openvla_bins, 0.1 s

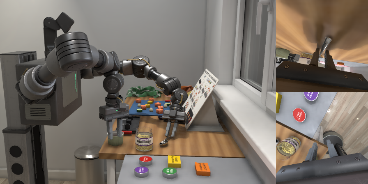R -92 169 1154, 0 98 21, -78 13 -61, 32. L 152 204 1389, -28 83 -49, 92 8 -39, 19. Base. Camera 511, 0 -98 -21

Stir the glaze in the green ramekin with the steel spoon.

128 128 128 128 128 128 75 128 128 128 128 128 128 0 128 128 128
